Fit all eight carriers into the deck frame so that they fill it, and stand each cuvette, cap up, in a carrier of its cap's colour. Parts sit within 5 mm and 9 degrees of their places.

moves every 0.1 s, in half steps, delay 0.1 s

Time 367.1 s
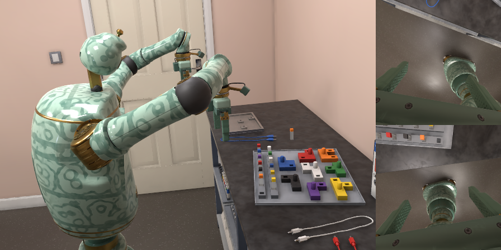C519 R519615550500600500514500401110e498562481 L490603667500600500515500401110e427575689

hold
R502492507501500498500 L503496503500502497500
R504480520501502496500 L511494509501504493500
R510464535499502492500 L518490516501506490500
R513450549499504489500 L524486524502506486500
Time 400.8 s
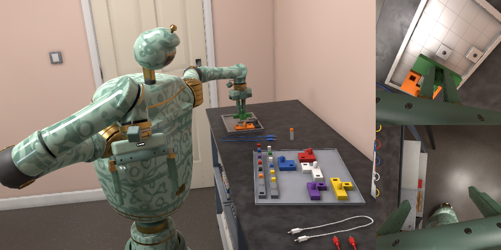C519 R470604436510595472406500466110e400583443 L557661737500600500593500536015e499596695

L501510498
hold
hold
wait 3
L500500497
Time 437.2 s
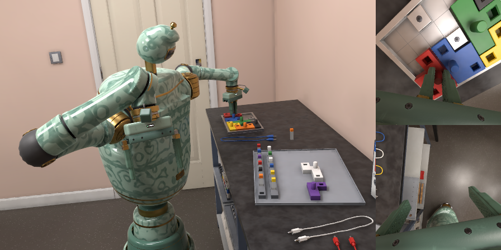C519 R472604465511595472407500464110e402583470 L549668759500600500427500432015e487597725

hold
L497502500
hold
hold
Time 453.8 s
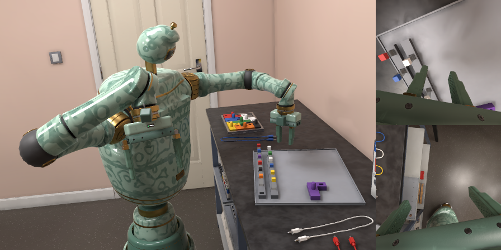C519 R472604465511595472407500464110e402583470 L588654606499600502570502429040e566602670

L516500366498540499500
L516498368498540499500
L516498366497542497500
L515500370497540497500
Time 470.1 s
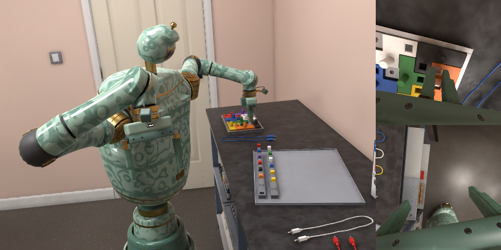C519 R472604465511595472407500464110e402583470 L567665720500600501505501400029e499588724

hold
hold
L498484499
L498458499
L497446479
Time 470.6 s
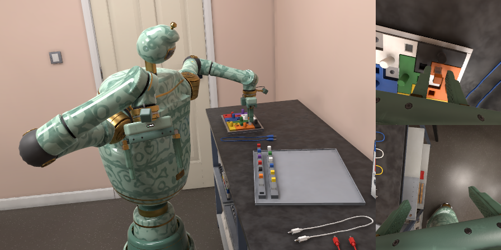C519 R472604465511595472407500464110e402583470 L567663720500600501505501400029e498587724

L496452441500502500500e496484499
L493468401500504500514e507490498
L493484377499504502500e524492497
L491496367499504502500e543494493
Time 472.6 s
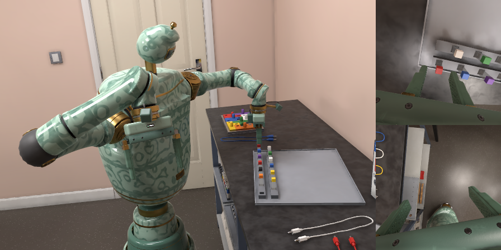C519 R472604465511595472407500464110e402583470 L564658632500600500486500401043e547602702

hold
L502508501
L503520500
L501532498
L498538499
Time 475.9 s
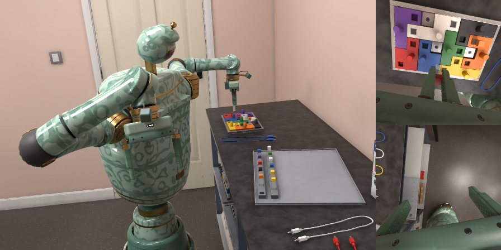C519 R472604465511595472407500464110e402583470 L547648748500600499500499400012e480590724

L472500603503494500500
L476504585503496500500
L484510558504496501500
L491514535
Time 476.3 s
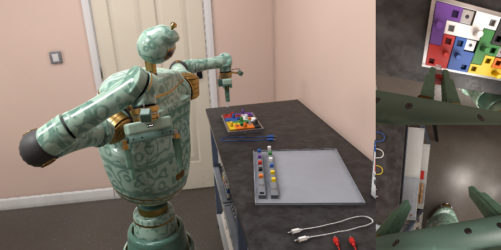C519 R472604465511595472407500464110e402583470 L541649766500600499504499400012e482593724

L500512516
L502508504501500498500
hold
hold
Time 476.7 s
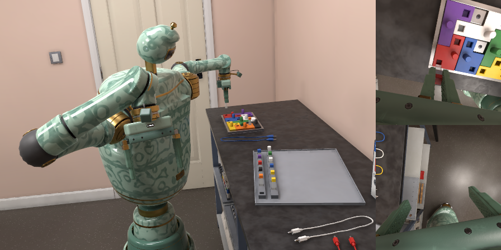C519 R472604465511595472407500464110e402583470 L541651768501600501504501400012e483594724

L502498501
hold
hold
L494502495
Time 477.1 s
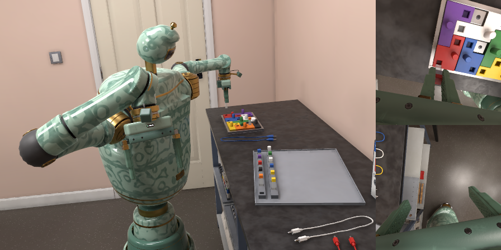C519 R472604465511595472407500464110e402583470 L541651768501600501504500400012e483594724

L489506491
L491518495e490516499
L496530499
L500536500
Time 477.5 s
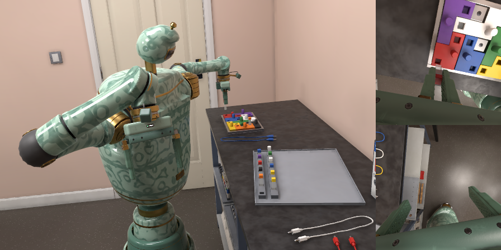C519 R472604465511595472407500464110e402583470 L540655767501600500504500400012e481597724

L500534500
L500534500
L500532500
L500526500
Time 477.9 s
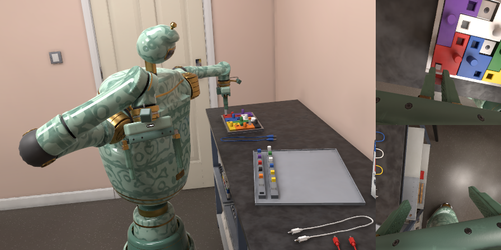C519 R472604465511595472407500464110e402583470 L540662767501600500504500400012e482600724

L500518500
hold
L500502500
hold
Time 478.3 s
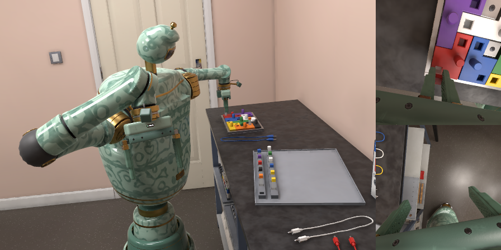C519 R472604465511595472407500464110e402583470 L540665767500600501504501400012e482601724

hold
L500498500500500500516
hold
hold
hold
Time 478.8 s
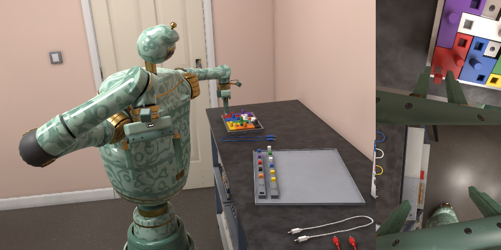C519 R472604465511595472407500464110e402583470 L540665767500600501504501400028e482601724

L500486500
L500462500
L507448482500502500500e496476502
L525452450500504500500e494476500
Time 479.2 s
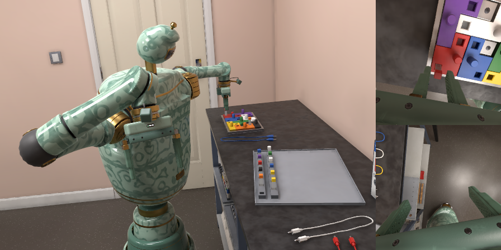C519 R472604465511595472407500464110e402583470 L540658766501600501504501400028e481598724

L544468419499506502514e500476500
L557484398499506502500e510478501
L560496388499506502500e524482503
L560500385497506500500e530486502
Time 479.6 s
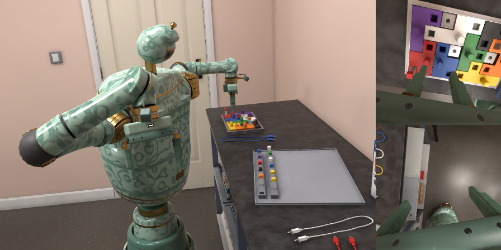C519 R472604465511595472407500464110e402583470 L551654747500600501500501400042e483593724

L558500381497508500500e540486503
L554500380497508500500e546490502
L550500379499506502500e550490501
L545500378499506502500e554492499
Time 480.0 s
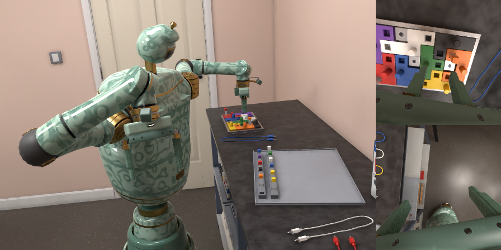C519 R472604465511595472407500464110e402583470 L563654722500600501495501400042e492591725

L541500374497506500500e562494496
L535500374497506500500e565496493
L529500375e570500489
L524500372500504500500e573504486
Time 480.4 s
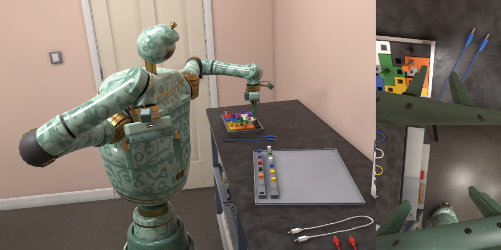C519 R472604465511595472407500464110e402583470 L572654696500600501491500400042e506590723

L518498373498504499500e579510479
L512500373497504500500
L506500371499504502500
L502500372500504500500
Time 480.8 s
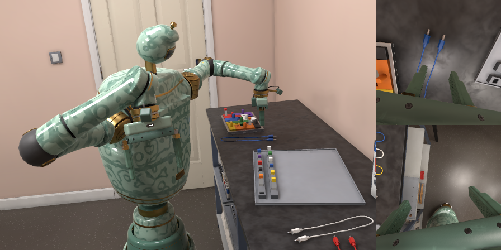C519 R472604465511595472407500464110e402583470 L575654669500600500488500401042e523592718

L499498372500504500500
L495498371
L493500377497502500500
L491502389
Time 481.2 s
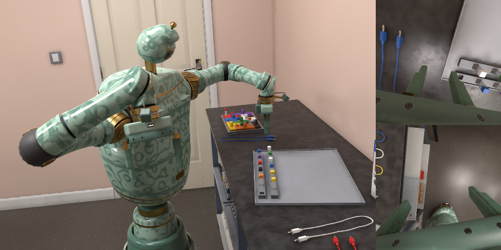C519 R472604465511595472407500464110e402583470 L575654640500600500486500401042e542597706

L490504404
L492508421500502500500
L494514442
L496520465e521506473
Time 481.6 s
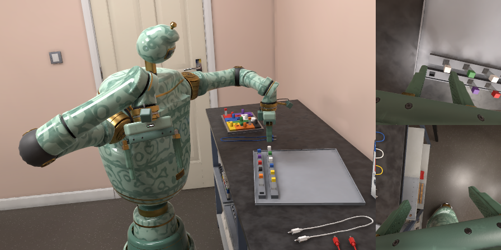C519 R472604465511595472407500464110e402583470 L574656625500600501485501401042e553601694

L497518485
hold
hold
L500498500
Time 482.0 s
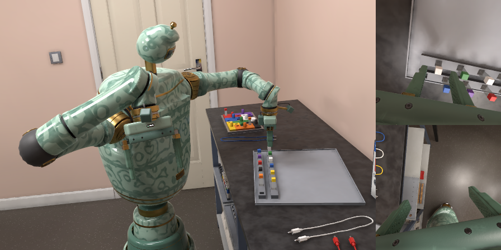C519 R472604465511595472407500464110e402583470 L573658623500600500485500401042e554602692

hold
L500504500
L500514500
L500526500
L500536500
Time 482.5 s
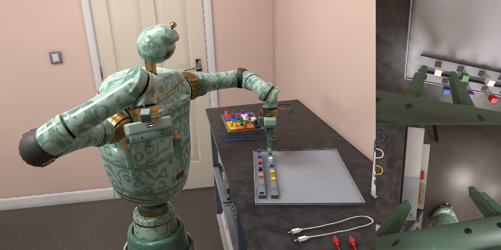C519 R472604465511595472407500464110e402583470 L574661623500600500485500401042e554603692

L500532500
L500520500
L500506500498498499460
L499500502498498499460
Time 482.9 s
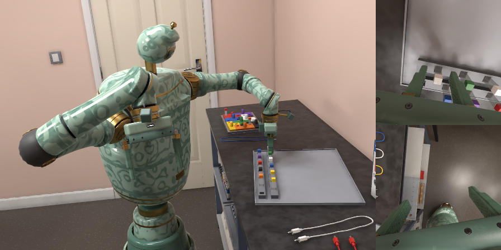C519 R472604465511595472407500464110e402583470 L574666623500600500486500401037e554605692

L499500502500500500463
hold
hold
hold
L500488500
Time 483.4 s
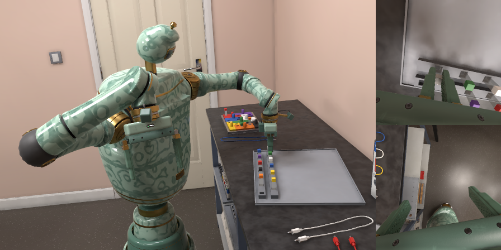C519 R472604465511595472407500464110e402583470 L574666623500600500486500401012e554604692

L500468500
L499442507
L500420518500498500500
L503420548500494500500
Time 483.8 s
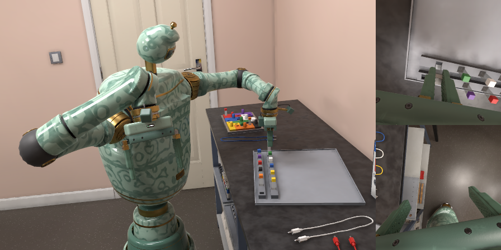C519 R472604465511595472407500464110e402583470 L574655625500600500486500401012e553600694

L505446589502490501500
L506474622502484501500
L507490636500480500500
L504498639500474500500
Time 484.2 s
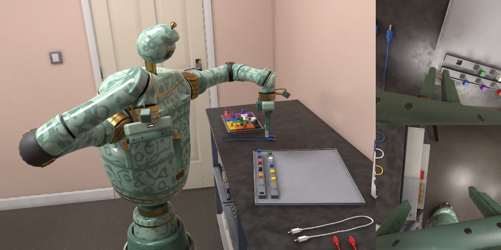C519 R472604465511595472407500464110e402583470 L575648647500600499496499400012e538595709

L504500639502470501500
L501500636502466501500e404486549
L501498636503462500500e412490537
L500500638501458498500e416494530
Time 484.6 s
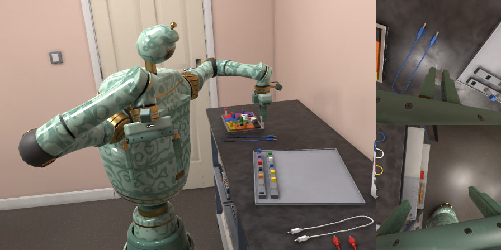C519 R472604465511595472407500464110e402583470 L575648676500600499520499402012e518592720

L497500638503454500500e425490522
L493500637503450500500e433492516
L490500637502446501500e440492511
L490500634500442500500e455490506
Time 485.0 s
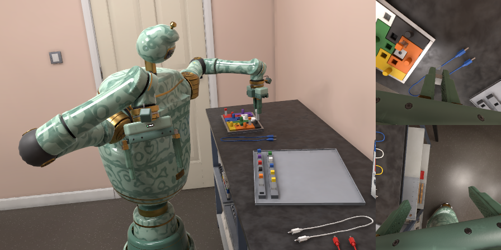C519 R472604465511595472407500464110e402583470 L573648704500600499553500415012e503590724

L487500637503436500500e465492504
L484498637503432500500e473496503
L483498636503430500500e486494501
L484500629503430500500e500494500
